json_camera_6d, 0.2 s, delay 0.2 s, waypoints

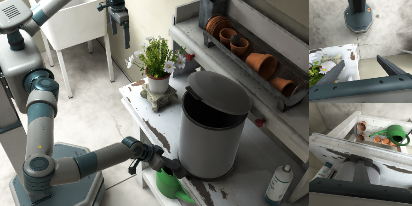R 88 263 1454, 66 38 65, -44 -50 74, 0. L -168 -319 1727, 0 69 72, -51 -62 60, 128. Camera 1280, 0 -69 -72
{"right": {"position": [0.088, 0.263, 1.454], "rotation": [-0.605, 0.778, 0.169, -0.438, -0.503, 0.745], "gripper": 0.000}, "left": {"position": [-0.168, -0.319, 1.727], "rotation": [-0.862, 0.367, -0.349, -0.506, -0.619, 0.601], "gripper": 0.128}}

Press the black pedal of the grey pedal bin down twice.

{"right": {"position": [0.089, 0.284, 1.475], "rotation": [-0.622, 0.768, 0.154, -0.444, -0.508, 0.739], "gripper": 0.000}, "left": {"position": [-0.165, -0.317, 1.726], "rotation": [-0.862, 0.366, -0.350, -0.506, -0.620, 0.600], "gripper": 0.128}}
